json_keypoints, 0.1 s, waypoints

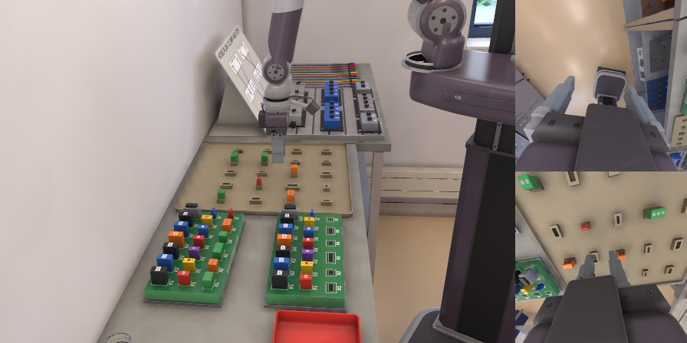R 259 -479 87, 1 1 -100, -87 -49 -1, 29. L 523 195 194, 0 0 -100, 0 -100 0, 94. Base. Camera 1205 176 644, -70 -54 -46, -59 81 -4
{"right": {"points": [258.0, -479.7, 207.5, 280.1, -467.0, 87.7, 237.3, -491.0, 87.3]}, "left": {"points": [523.3, 194.7, 313.6, 523.1, 137.8, 193.5, 523.1, 251.8, 193.6]}, "base": [0.0, 0.0, 0.000]}

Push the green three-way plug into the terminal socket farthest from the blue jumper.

{"right": {"points": [210.8, -542.3, 203.6, 231.8, -530.2, 83.5, 189.1, -554.3, 83.7]}, "left": {"points": [523.7, 195.4, 313.2, 523.6, 138.5, 193.2, 523.6, 252.5, 193.3]}, "base": [0.8, -0.3, 0.001]}
